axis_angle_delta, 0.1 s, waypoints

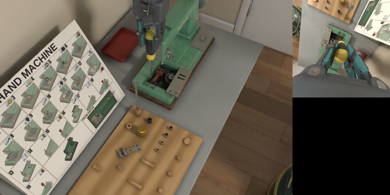R 902 8 234, 0 0 -100, 99 -12 0, 28. Base. Camera 727 605 840, 17 -54 -82, -96 -29 -1

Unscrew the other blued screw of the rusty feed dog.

position: 0.1 0.0 -0.1; rotation: 0.00 0.00 1.00 22.5; gripper: 0.0
base: 0.0 0.0 0.0
